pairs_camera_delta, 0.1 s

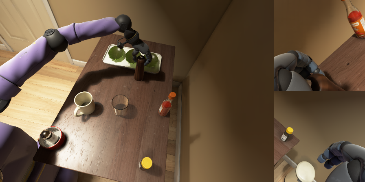R -278 216 233, -9 54 84, 98 22 -4, 83, tips 17 -11 104, 26 92 107, 7 92 107. L 20 -156 728, -8 54 84, -98 -21 4, 38, tips 18 -14 105, 26 -68 106, 7 -68 106. Camera 669, 8 -54 -84

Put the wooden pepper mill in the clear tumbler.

R: position x=+0 y=+0 z=+0 rotation rx=+0.1 ry=+0.1 rz=+0.0 | L: position x=+0 y=+0 z=-1 grip=-15 thumb thumb_x=+2 thumb_y=-38 thumb_z=-13 index index_x=+0 index_y=+29 index_z=-10 middle middle_x=+0 middle_y=+17 middle_z=-4
